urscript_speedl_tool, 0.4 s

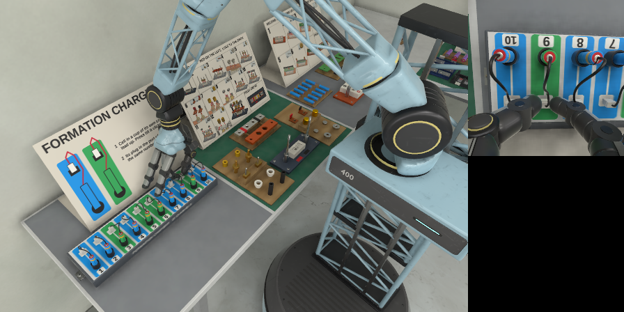R -171 853 789, 7 98 -16, -67 -7 -74, 9, tips 0 -18 176, 30 113 166, 0 15 179, -30 115 165. Base. Camera 915, 0 70 71, 100 -1 0

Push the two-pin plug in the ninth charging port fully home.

speedl(in_tool([-0.001, 0.001, -0.004, 0.00, 0.00, 0.00]), a=5)
rq_move(255)
set_thumb([0.000, 0.000, 0.000])
set_index([0.000, 0.013, -0.010])
set_middle([0.000, 0.000, 0.000])
set_ring([0.000, 0.008, -0.006])
set_base([0.000, 0.000, 0.000])
